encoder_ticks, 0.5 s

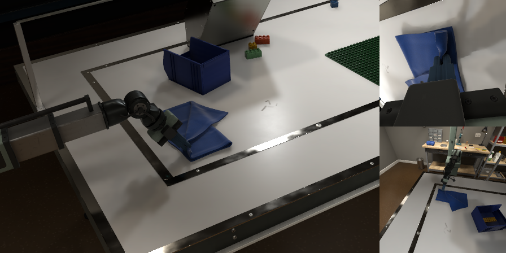R joints 96 94 110 112 -5 -59 86, -55 -839 27, -13 -57 -81, -2 82 -57, 4. Camera -1333 -312 993, 77 -33 -54, -44 -89 -9
3141,3121,110,112,1995,1378,3031,4

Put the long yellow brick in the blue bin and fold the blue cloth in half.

3141,3121,110,111,1995,1377,3032,15
